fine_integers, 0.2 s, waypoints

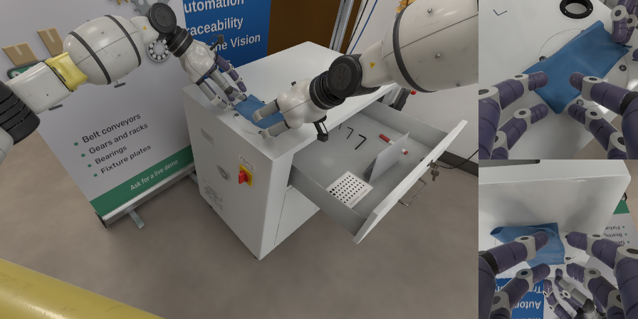R 818 113 902, 40 54 -74, -80 60 0, 28, tips 29 -27 235, 29 27 234, -29 27 235, -29 -27 235. L 929 269 903, 21 -64 -74, -95 -30 -1, 32, tips 29 29 235, 29 -29 235, -29 -29 235, -29 29 235. Camera 149 23 1399, 67 20 -71, 29 -96 0
81812,11251,90226,-10983,21933,4247,2840,2949,-2739,23477,2948,2661,23427,-2948,2650,23473,-2948,-2673,23453,92863,26930,90345,20922,-15387,8077,3190,2936,2878,23467,2948,-2872,23463,-2948,-2915,23457,-2948,2934,23460

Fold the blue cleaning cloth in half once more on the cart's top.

81250,11389,90724,-10999,21945,4242,2830,2950,-2736,23491,2948,2637,23433,-2948,2671,23514,-2948,-2623,23477,92428,27315,90845,20884,-15394,8031,3204,2936,2894,23466,2948,-2921,23466,-2948,-2821,23456,-2948,2901,23448
